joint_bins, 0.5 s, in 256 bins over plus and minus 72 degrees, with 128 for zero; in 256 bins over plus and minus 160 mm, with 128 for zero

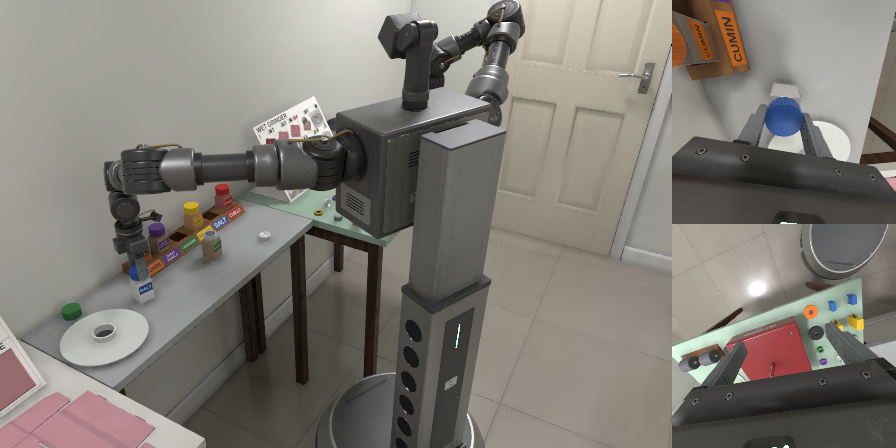R joints -36 130 32 137 -59 14 145, 371 -369 262, 0 0 -100, -31 95 0, 110. L joints 102 70 -128 82 -65 8 -165, 442 615 95, 0 0 -100, -100 -5 0, 46. Torso joints 755. Base. Camera -904 927 996, 70 -51 -51, -59 -81 0

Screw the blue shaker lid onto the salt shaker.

128 128 128 128 128 128 128 255 121 130 141 128 123 124 201 76 128 128 128 128
